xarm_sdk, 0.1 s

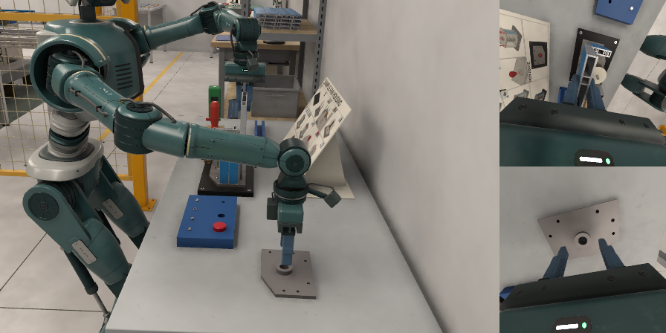R 558 -465 860, 0 0 -100, -2 -100 0, 58. L 453 -21 1041, 0 0 -100, -100 0 0, 16. Base. Camera 474 -1289 1390, 0 92 -39, 100 1 4
right.set_servo_cartesian([558.0, -465.3, 859.9, 179.9, 0.0, -1.1])
right.set_gripper_position(449)
left.set_servo_cartesian([452.9, -21.3, 1041.1, 179.9, -0.2, -89.8])
left.set_gripper_position(122)
base.move(0.0, 0.0, 0.0)

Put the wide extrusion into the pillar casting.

right.set_servo_cartesian([557.8, -465.3, 860.1, 179.9, 0.0, -1.1])
left.set_servo_cartesian([452.0, -21.6, 1035.1, 179.9, -0.2, -89.8])
left.set_gripper_position(0)
base.move(0.1, -0.1, 0.0)
